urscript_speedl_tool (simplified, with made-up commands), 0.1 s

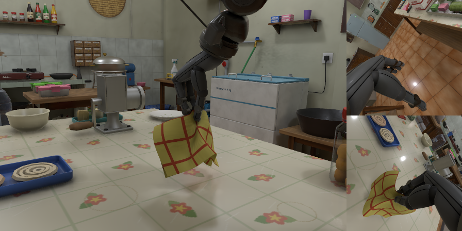R 36 103 487, 9 99 -7, -78 11 62, 0, tips 12 32 105, 18 44 106, 3 45 105, -10 38 102. L -58 -10 -228, 0 100 0, 82 0 57, 81, tips 13 10 103, 18 -89 104, 3 -89 105, -11 -90 102. Camera 232, 0 21 98, 100 -1 0

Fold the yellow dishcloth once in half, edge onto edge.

right: speedl(in_tool([0.000, 0.000, 0.000, 0.00, 0.00, 0.00]), a=5)
right: rq_move(255)
right: set_thumb([0.000, 0.000, 0.000])
right: set_index([0.000, 0.000, 0.000])
right: set_middle([0.000, 0.000, 0.000])
right: set_ring([0.000, 0.000, 0.000])
left: speedl(in_tool([0.000, 0.000, 0.000, 0.00, 0.00, 0.00]), a=5)
left: rq_move(0)
left: set_thumb([0.000, 0.000, 0.000])
left: set_index([0.000, 0.000, 0.000])
left: set_middle([0.000, 0.000, 0.000])
left: set_ring([0.000, 0.000, 0.000])
